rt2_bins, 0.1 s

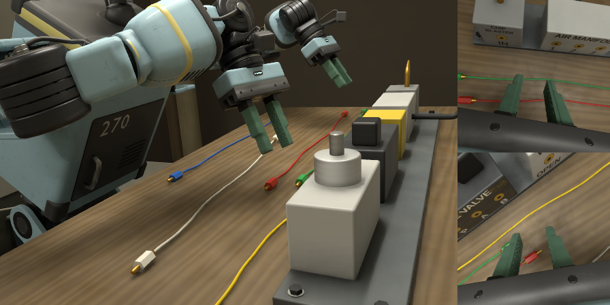R 561 -187 92, 42 -18 -89, -40 -92 0, 34. L 559 296 117, 57 -8 -82, -14 -99 0, 31. Base. Camera 804 -784 263, -46 84 -27, 89 45 -9

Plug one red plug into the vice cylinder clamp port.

0 127 130 127 130 131 117 176 128 128 128 128 128 128 184 128 128 128
